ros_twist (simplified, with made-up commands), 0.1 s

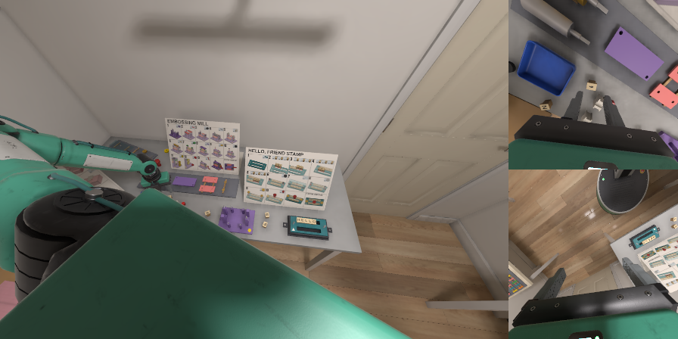R 406 -410 495, 0 0 -100, 0 100 0, 110. L 291 641 87, 0 0 -100, 70 -71 0, 40. Base. Head 29 52. Camera 119 37 822, 54 30 -78, 48 -88 0

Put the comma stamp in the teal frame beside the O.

right_twist: {linear: {x: 0.000, y: 0.000, z: 0.000}, angular: {x: 0.00, y: 0.00, z: 0.00}}
right_gripper: {position: 0.110}
left_twist: {linear: {x: 0.000, y: 0.003, z: -0.046}, angular: {x: 0.00, y: 0.00, z: 0.00}}
left_gripper: {position: 0.040}
cmd_vel: {linear: {x: 0.000, y: 0.000}, angular: {z: 0.00}}
head: {pan: 0.00, tilt: 0.00}
